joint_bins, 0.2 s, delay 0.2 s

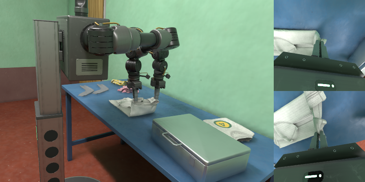R joints 94 -8 -112 114 -72 -12 34, 382 5 125, 14 -1 -99, -6 -100 0, 7. L joints 92 -4 -112 76 -69 7 -12, 529 -3 124, 0 0 -100, -6 -100 0, 3. Torso joints 779. Base. Camera -189 -1063 541, 45 84 -29, 89 -45 8

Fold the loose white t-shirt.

128 128 128 128 128 128 128 15 128 128 128 129 128 128 128 12 128 128 128 149
